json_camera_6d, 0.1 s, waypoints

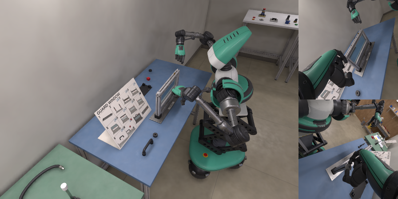R 256 -294 1485, 1 76 66, -1 66 -76, 10, tips 18 29 107, 18 63 108, 6 45 63, -10 43 56, -22 42 51. L 179 -3 1102, -7 57 82, 30 79 -53, 20, tips 16 -22 107, 17 -71 108, 6 -44 74, -10 -40 66, -21 -39 60. Base. Camera 1791, -1 -76 -65
{"right": {"position": [0.256, -0.294, 1.485], "rotation": [1.000, -0.005, -0.017, -0.010, 0.655, -0.755], "gripper": 0.010, "thumb": [0.018, 0.029, 0.107], "index": [0.018, 0.063, 0.108], "middle": [0.006, 0.045, 0.063], "ring": [-0.010, 0.043, 0.056], "little": [-0.022, 0.042, 0.051]}, "left": {"position": [0.179, -0.003, 1.102], "rotation": [0.952, -0.212, 0.223, 0.300, 0.795, -0.527], "gripper": 0.020, "thumb": [0.016, -0.022, 0.107], "index": [0.017, -0.071, 0.108], "middle": [0.006, -0.044, 0.074], "ring": [-0.010, -0.040, 0.066], "little": [-0.021, -0.039, 0.060]}, "base": [0.000, 0.000, 0.000]}

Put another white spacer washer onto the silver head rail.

{"right": {"position": [0.222, -0.252, 1.462], "rotation": [1.000, -0.015, 0.008, 0.016, 0.649, -0.761], "gripper": 0.000, "thumb": [0.018, 0.034, 0.105], "index": [0.019, 0.056, 0.105], "middle": [0.006, 0.045, 0.063], "ring": [-0.010, 0.043, 0.056], "little": [-0.022, 0.042, 0.051]}, "left": {"position": [0.179, -0.004, 1.102], "rotation": [0.952, -0.212, 0.223, 0.300, 0.796, -0.526], "gripper": 0.020, "thumb": [0.016, -0.022, 0.106], "index": [0.017, -0.072, 0.108], "middle": [0.006, -0.044, 0.074], "ring": [-0.010, -0.040, 0.066], "little": [-0.022, -0.039, 0.059]}, "base": [0.000, 0.000, 0.000]}
